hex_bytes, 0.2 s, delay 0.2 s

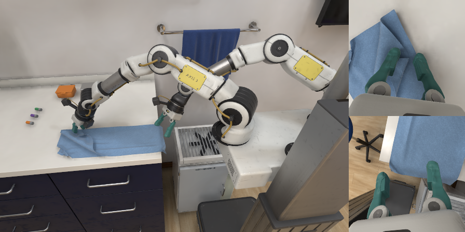R -41 551 583, -48 82 -31, -55 0 84, 62. L -401 593 629, -50 86 12, 52 19 83, 22. Camera 1523, 1 64 77, 100 -1 0

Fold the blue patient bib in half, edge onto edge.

7FD7FF7FC8008008002478376B77AD8327DF6A393F
